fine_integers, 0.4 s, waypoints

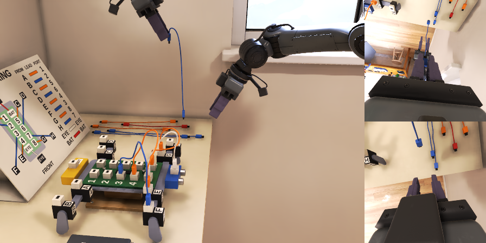R 382 30 113, 0 50 -87, 100 0 0, 31. L 380 185 342, 0 -51 -86, 100 0 0, 13. Base. Camera -647 6 504, 92 11 -38, 12 -99 0
38210,3006,11342,-19278,-19317,-5105,3105,38029,18510,34225,19216,19244,-5245,1293,0,0,0

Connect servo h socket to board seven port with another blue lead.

38290,4246,11198,-19207,-19324,-5123,3102,38029,18511,34230,19215,19243,-5246,0,-23,1,0
